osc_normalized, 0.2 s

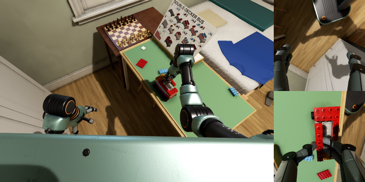R 555 -206 144, -2 3 -100, -55 83 4, 9, tips 0 -13 144, 12 13 146, -12 13 146. L 258 255 197, 0 0 -100, -93 36 0, 126, tips 0 75 145, 12 -74 147, -12 -74 147. Base. Camera 120 -2 817, 46 1 -89, 2 -100 0

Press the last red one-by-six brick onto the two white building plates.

[0.000, 0.000, 0.000, 0.000, 0.000, 0.000, 1.00, 0.000, 0.000, 0.000, 0.000, 0.000, 0.000, 0.000, 0.000, 0.000, 0.000, 0.000, 0.000, 0.000, 0.000, 0.000, -1.00, 0.000, 0.000, 0.000, 0.000, 0.000, 0.000, 0.000, 0.000, 0.000, 0.000, 0.000, 0.000]
